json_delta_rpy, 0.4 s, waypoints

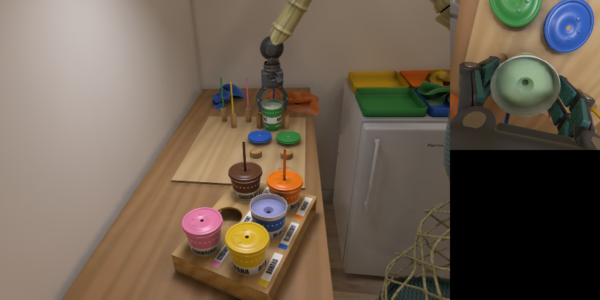R 688 -406 910, 0 0 -100, 98 17 0, 85. Camera 555 854 1438, 23 -84 -49, -97 -22 -8

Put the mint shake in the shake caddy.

{"arm": {"position": {"x": -0.3, "y": -0.1, "z": 1.1}, "grip": 0.71}}
